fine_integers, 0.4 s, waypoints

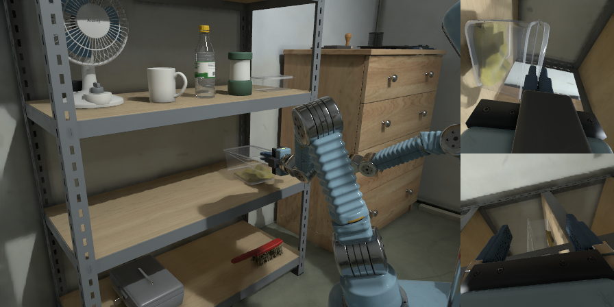R 661 222 510, 58 80 -12, -7 -10 -99, 94. L 530 436 560, 80 59 -7, 6 4 100, 6. Camera -692 465 942, 95 8 -29, 8 -100 0
66150,22204,50992,-16326,5312,-4658,9400,52959,43580,56025,8712,17255,16108,615

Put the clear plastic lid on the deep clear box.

66148,22227,50983,-16324,5317,-4652,9400,52966,43558,55980,8727,17284,16093,1995
